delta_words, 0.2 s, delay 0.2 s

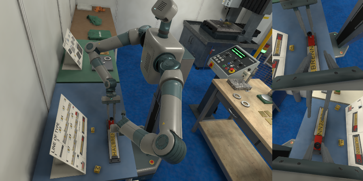R -39 994 828, 13 85 -51, -97 0 -24, 29. L 19 970 706, -10 87 49, 98 0 19, 54. Camera 1910, 9 64 76, 99 -14 0

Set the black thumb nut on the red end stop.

R down 10 near 1 close 13 L right 0
